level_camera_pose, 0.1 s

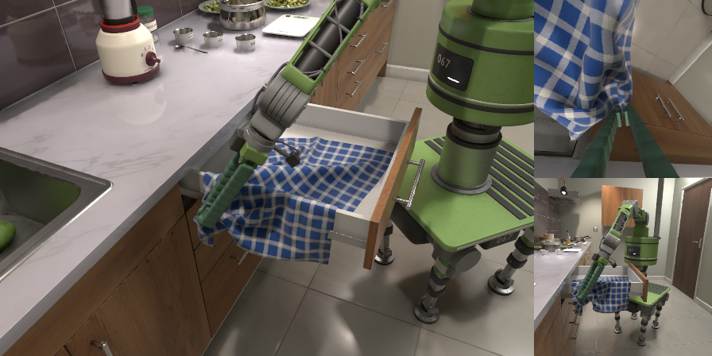R -157 640 702, -55 83 -6, 11 0 -99, 2. Camera 1440, -2 61 79, 100 4 0
R461660426445583494511500401002

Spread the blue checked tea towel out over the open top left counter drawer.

R461661426446584495510500401042
